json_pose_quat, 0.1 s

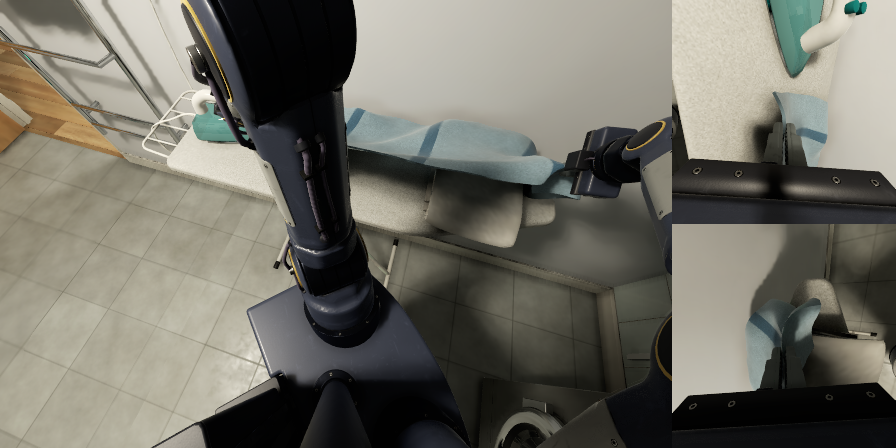R 581 146 1083, 45 35 -82, -52 -65 -56, 5. L 124 567 1026, 39 39 -83, 59 59 55, 3. Camera 0 57 1533, 20 39 -90, 89 -46 0
{"right": {"position": [0.581, 0.146, 1.083], "rotation": [0.253, -0.894, 0.334, -0.156], "gripper": 0.005}, "left": {"position": [0.124, 0.567, 1.026], "rotation": [0.110, 0.365, 0.885, 0.267], "gripper": 0.003}}

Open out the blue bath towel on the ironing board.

{"right": {"position": [0.566, 0.132, 1.060], "rotation": [0.269, -0.888, 0.342, -0.150], "gripper": 0.000}, "left": {"position": [0.107, 0.550, 0.999], "rotation": [0.114, 0.363, 0.884, 0.270], "gripper": 0.005}}
